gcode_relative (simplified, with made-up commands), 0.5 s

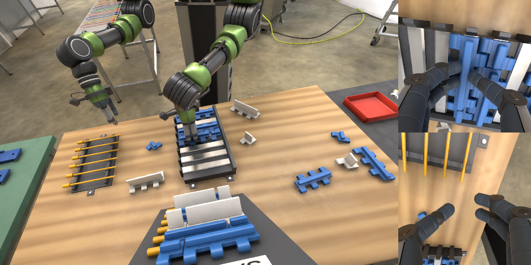R 458 -182 122, -6 -7 -100, -68 -73 9, 27, tips 0 -22 145, 12 21 146, -12 21 146. L 414 107 66, 8 5 -100, -84 -53 -9, 6, tips 0 12 145, 12 -11 147, -12 -12 147. Base. Camera 778 328 576, -57 -29 -77, -35 93 -10

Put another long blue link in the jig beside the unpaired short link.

T1 G91 G1 X0.0 Y0.0 Z0.0 A0.0 B0.0 C0.0 S26.5
T2 G91 G1 X-0.7 Y0.2 Z-3.1 A0.0 B0.0 C0.0 S0.0
T2 M100 (thumb) 0.0 10.1 6.0
T2 M100 (index) 0.0 -9.2 4.8
T2 M100 (middle) 0.0 -9.7 5.2
